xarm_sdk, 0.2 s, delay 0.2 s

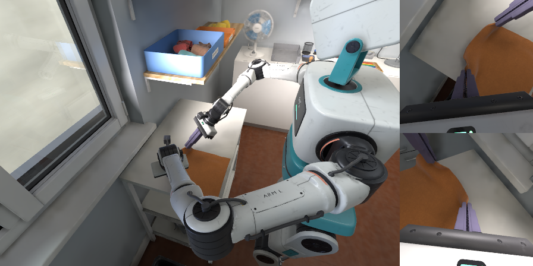R 557 -50 851, 53 31 -79, 69 -70 18, 3. L 561 141 850, 26 -31 -91, -78 -63 0, 4. Base. Camera 254 578 1545, 27 -70 -66, -94 -34 -2
right.set_servo_cartesian([557.4, -50.4, 851.3, 167.1, -35.8, 52.3])
right.set_gripper_position(17)
left.set_servo_cartesian([561.0, 140.6, 850.4, 180.0, -23.9, -50.9])
left.set_gripper_position(29)
base.move(0.0, 0.0, 0.0)

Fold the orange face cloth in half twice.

right.set_servo_cartesian([556.5, -50.8, 852.3, 166.6, -35.7, 52.7])
right.set_gripper_position(0)
left.set_servo_cartesian([559.5, 139.8, 851.1, 180.0, -23.9, -51.4])
left.set_gripper_position(0)
